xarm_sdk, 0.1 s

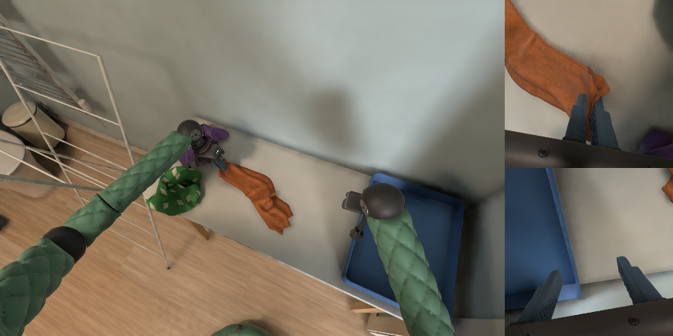R 729 -153 180, 28 7 -96, -11 99 4, 70. L 748 353 45, 0 -44 -90, 0 90 -44, 7. Base. Camera 368 -44 953, 41 27 -87, 43 -90 -8
right.set_servo_cartesian([728.5, -153.4, 179.5, 177.6, 16.6, -174.1])
right.set_gripper_position(538)
left.set_servo_cartesian([748.1, 353.2, 45.0, -154.1, 0.1, -179.9])
left.set_gripper_position(54)
base.move(0.0, 0.0, 0.0)

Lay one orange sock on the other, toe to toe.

right.set_servo_cartesian([723.8, -133.6, 175.0, 177.2, 19.1, -166.2])
right.set_gripper_position(577)
left.set_servo_cartesian([747.3, 354.3, 46.9, -151.5, -0.1, -179.9])
